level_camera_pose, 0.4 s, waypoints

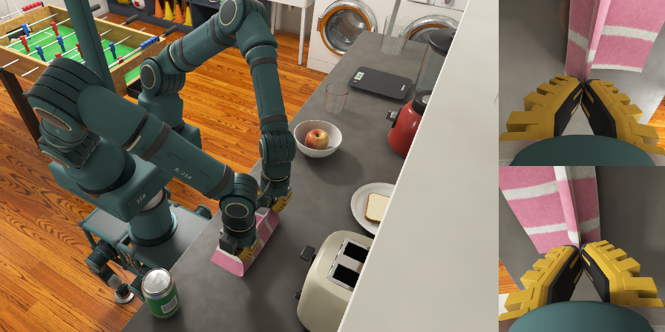R -20 728 452, -1 100 1, 86 1 -51, 0. L 63 727 590, 0 100 1, -86 0 51, 0. Camera 800, 0 71 71, 100 0 0
R495682363499600501586501449000 L516682397500600501414500551000

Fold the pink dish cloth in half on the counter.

R486688368500600500586500449001 L507688403501600500414500551000
